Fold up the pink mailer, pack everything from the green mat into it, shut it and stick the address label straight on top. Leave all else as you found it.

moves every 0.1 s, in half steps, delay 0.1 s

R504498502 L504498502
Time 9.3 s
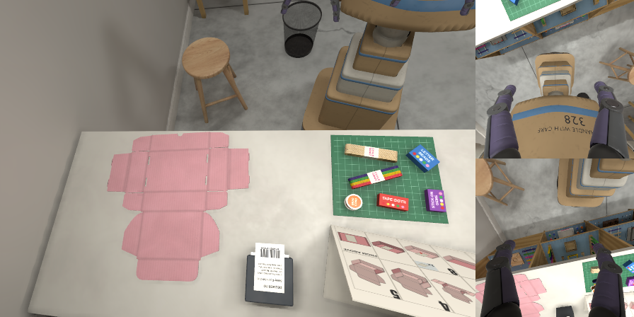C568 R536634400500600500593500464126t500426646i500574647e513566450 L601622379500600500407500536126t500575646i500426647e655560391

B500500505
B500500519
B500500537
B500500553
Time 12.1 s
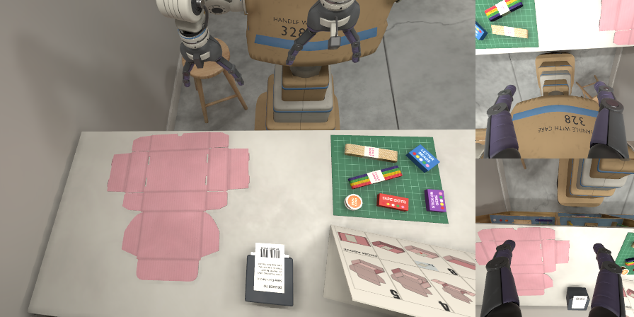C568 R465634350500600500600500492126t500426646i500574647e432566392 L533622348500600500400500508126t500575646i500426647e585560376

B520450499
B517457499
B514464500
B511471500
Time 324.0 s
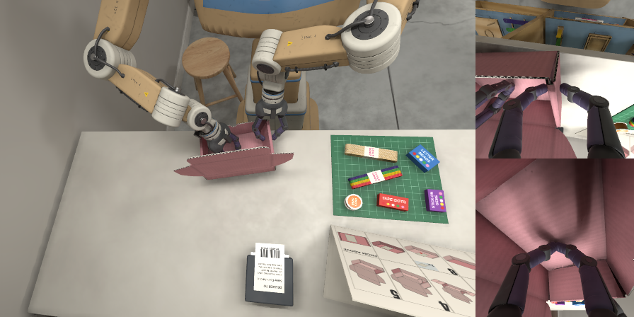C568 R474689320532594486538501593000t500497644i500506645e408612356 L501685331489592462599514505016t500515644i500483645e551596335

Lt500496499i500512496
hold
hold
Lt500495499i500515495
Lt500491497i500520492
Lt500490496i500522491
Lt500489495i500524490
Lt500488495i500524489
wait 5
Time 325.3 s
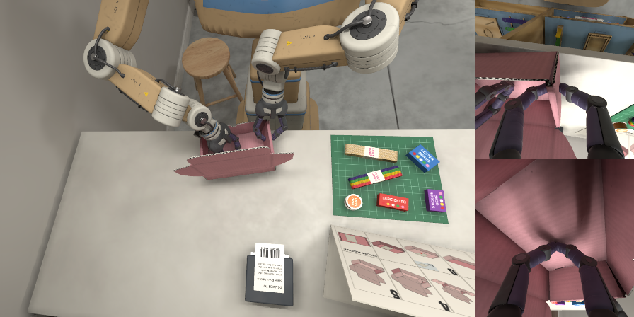C568 R474689320532594486538501593000t500497644i500506645e408612356 L501685331489591461599514505013t500513644i500484645e551596336

hold
L502498501500500500500
hold
hold
hold
L502498501
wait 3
Lt500490496i500520491
L505500504t500496499i500513496
Lt500497499i500511496
L505500504t500496499i500512496
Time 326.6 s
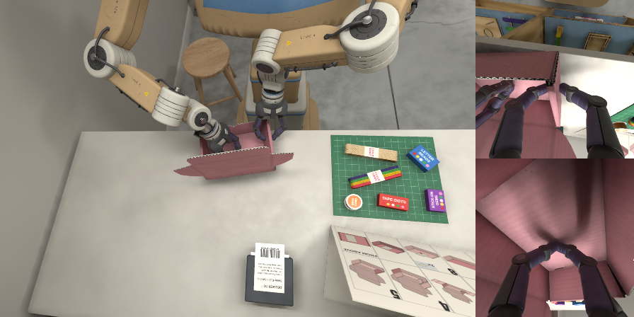C568 R474689320532594486538501593000t500497644i500506645e408612356 L501685331489591461599514505014t500514645i500483646e551596336

L505498504t500494498i500515494
Lt500492497i500518493
L503496503t500491496i500520491
Lt500490496i500523490
L504496502t500488494i500525488
L504494502
Lt500488495
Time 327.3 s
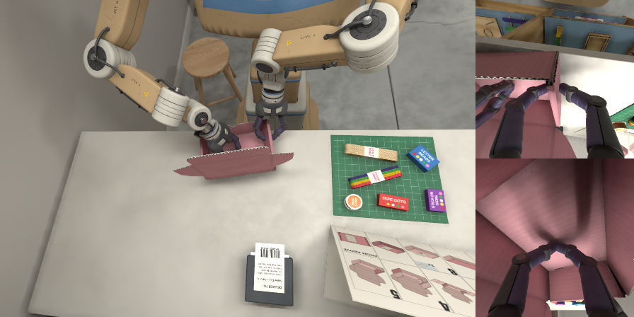C568 R474689320532594486538501593000t500497644i500506645e408612356 L501685331489591461599514505013t500513645i500484646e551596335

hold
Li500524489
hold
hold
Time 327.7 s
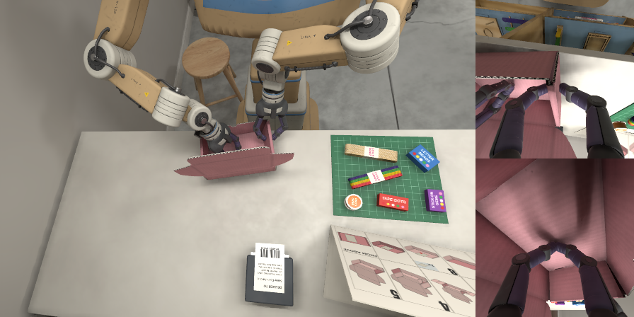C568 R475689320532594486538501593000t500497644i500506645e408612356 L502684331489592461599513505012t500514645i500485646e551596335

hold
L504494502t500484492i500528485
L504494502501502503500t500475486i500539474
L505494502499502506500t500474484i500541472
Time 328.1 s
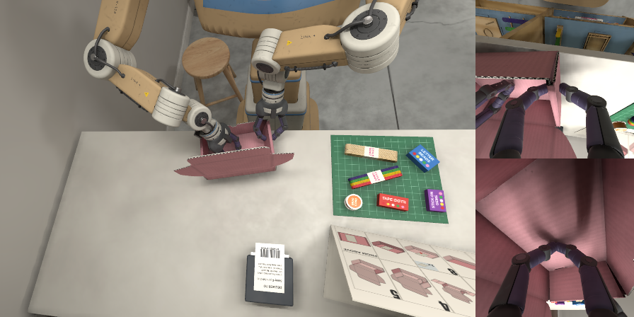C568 R475689320532594486538501593000t500497644i500506645e408612356 L502684331489592461599513505012t500513645i500485646e551596335

L505494502499500508500t500473484i500542471
L503492503499500508500i500539473
L503492503499500508500t500474485i500535476
L503492503499500508500
